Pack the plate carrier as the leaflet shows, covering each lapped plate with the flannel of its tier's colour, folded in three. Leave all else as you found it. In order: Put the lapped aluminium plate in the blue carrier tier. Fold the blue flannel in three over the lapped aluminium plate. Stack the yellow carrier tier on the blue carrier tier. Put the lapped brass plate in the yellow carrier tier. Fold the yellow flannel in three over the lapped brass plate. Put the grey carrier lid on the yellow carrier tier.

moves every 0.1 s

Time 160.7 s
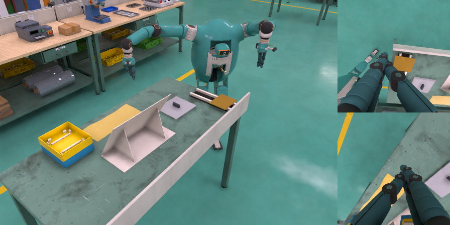C535 R429718673502600502600498500000t500521644i512523657m488524658e470658734 L639683648500600500444500417000t500480644i512479658m488477658e662644716

R531501474500515501500 L496511521499501500500t500481487
R537501471500518501500 L493514524t500482488
R540502471499518500500 L492514525500501501500t500481487
R540504472499518500500 L492513524501502501500t500483488
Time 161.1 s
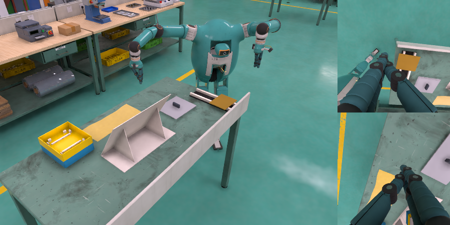C535 R444719662501600501597499477000t500521644i512523657m488524658e474657729 L636689657500600498443499418000t500480644i512479657m488477658e676644720

R541505473500519501500 L491513522t500481487
R541504474500519501500e517496482 L491513520500501501500t500483488
R542504475500519500500e518496483 L491513519500501501500t500481487
R542504478500518500500e518498484 L491512518t500482488
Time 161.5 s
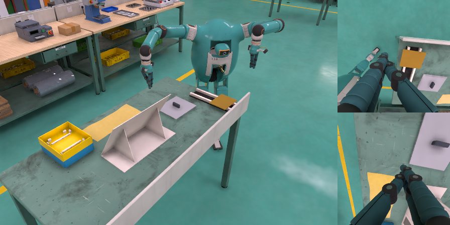C535 R461721650501600501587500451000t500521644i512523657m488524658e481656722 L632694666499600498441498419000t500480644i512479657m488477658e683644722

R543505479500518500500e519499484 L489513516500501500500t500481487
R542502480500519500500 L488512514t500483488
R543505481500519500500 L488516514500502500500t500482487
R543505482500519500500 L488515512t500483488
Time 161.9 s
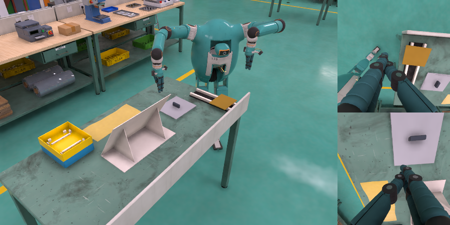C535 R480723642501600501570500429000t500521644i512523657m488524658e489656715 L627700673499600498440498420000t500481644i512479657m488478658e685645722

R544505484500518501500 L489513510500501501500t500481486m500510499
R544505486500518501500 L488513509500501501500t500482487
R544504487500518500500e524499487 L488513508t500480486
R543503488501519500500e526500487 L488514507500501500500t500481487
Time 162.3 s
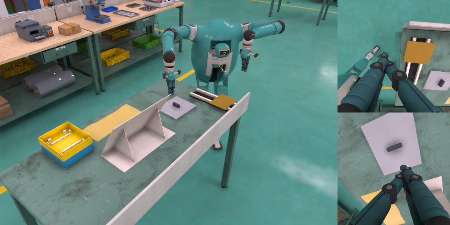C535 R498725636500600501549501413000t500521644i512523657m488524658e499656709 L622706677499600498439497421000t500481645i512480657m488478658e684647721

R544503489501519500500e526502488 L488514505500502500500
R545505491500519500500e525502489 L488515503
R545504493500518500500e524500491 L487513502499501501500t500482488
R544505495500518500500e524501492 L487515501t500481487
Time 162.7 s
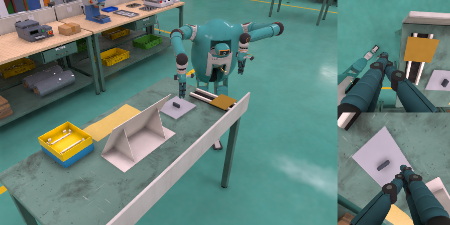C535 R518726632500600502523502403000t500521644i512523657m488524658e510657704 L617712678498600497437497422000t500480644i512480657m488478658e681649719

R544506497501518500500 L488515499500501500500t500482488
R543502497500519500500 L488512497t500481487
R542504500500519500500 L489513497500502501500t500483488
R542504502500518500500 L490514496t500481487
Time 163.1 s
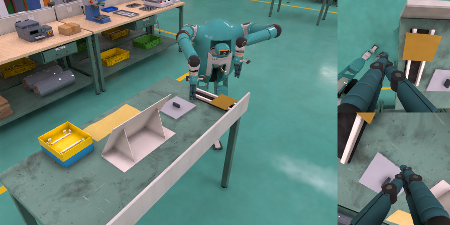C535 R536728631500600503496503400000t500521644i512523657m488524658e520658701 L612718678498600497436497423000t500480644i512479657m488478658e677653717

R542503504501518499500e522497497 L490513494t500482488
R541504504501518499500e522499497 L490514493499501500500t500481487
R540504504500519500500e519503497 L490514491t500483488
R539504505500519500500e517504498 L491513489500501500500t500481487
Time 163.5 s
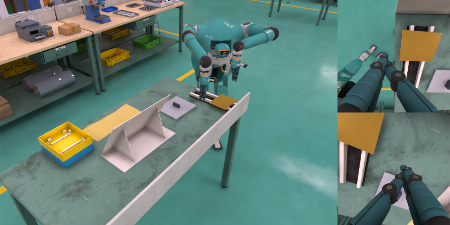C535 R554730632501600503469503405000t500521644i512523657m488524658e529658700 L608724675497600497435496424000t500480644i512480657m488478658e673657714

R539504507501518500500e519501499 L492513487500501501500t500483488
R538505508501518500500e520500499 L493514487499501501500t500481487
R537505509501518499500e518499500 L494513486499501500500t500482488
R532502509500516499500 L495509487499501500500t500481487
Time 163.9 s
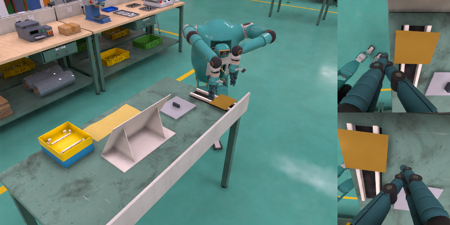C535 R570732636503600504445505417000t500521644i512523657m488524658e537658699 L605729669497600496434495425000t500480644i512480657m488478658e668661712

R525502508500513500500 L496509490t500483488
R518503506500509500500 L498508492t500482487
R510501503500505499500 L499504496500501500500t500483488
Lt500481487
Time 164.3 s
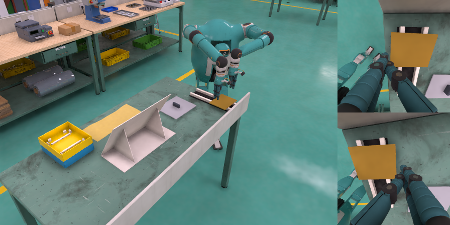C535 R579733638503600503433505426000t500521644i512523657m488524658e541658700 L603732666497600496433495426000t500481644i512480657m488478658e665663711

L499499500t500482488
Lt500481487
Lt500483488
Lt500481487
Lt500483488
Lt500481487
Lt500482488
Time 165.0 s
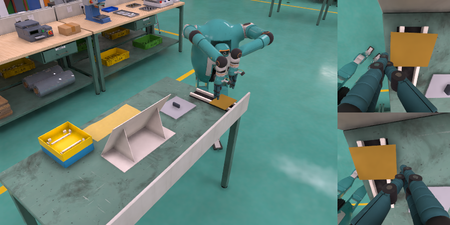C535 R579732638504600503433505426000t500521644i512523657m488524658e541657700 L603732666497600496433495426000t500480644i512480657m488478658e665663711

L500500501t500481487
Lt500483488
Lt500481487
Lt500483488
Lt500481487
R500509500 L500508500t500482488
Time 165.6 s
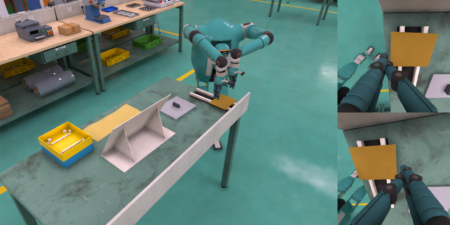C535 R579732638504600503433505426000t500521644i512523657m488524658e541657700 L603732666497600496433495426000t500480644i512480657m488478658e665663711

R501522500 L500522501t500481487
R501533500500499500500 L500533502500499500500t500483489
R500535499 L500537502t500482488
R499530500 L500532501t500483488
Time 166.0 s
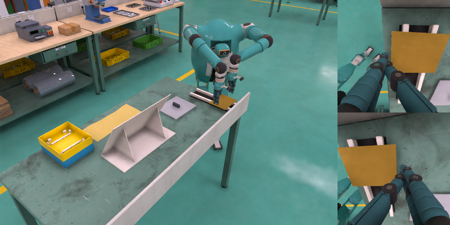C535 R579744638504600504434505425000t500521644i512523657m488524658e541665698 L603744666497600496433495426000t500480644i512480657m488478658e665670711

R499524501 L499524501t500482487
R500515501 L499513500t500483489
Lt500481487
Lt500482488
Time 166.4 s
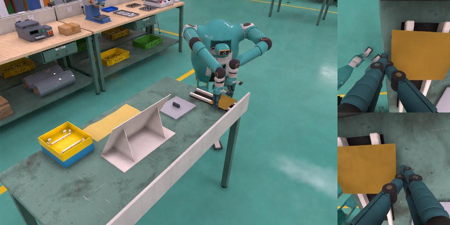C535 R579751638504600503434505425000t500521644i512523657m488524658e541669698 L603751666497600496433495426000t500480644i512480657m488478658e664673710

R500500500 Lt500481487
Lt500483489
Lt500482487
Lt500483489
R502500502 L498501498t500481487
R504501506e503494501 L496502495t500482488
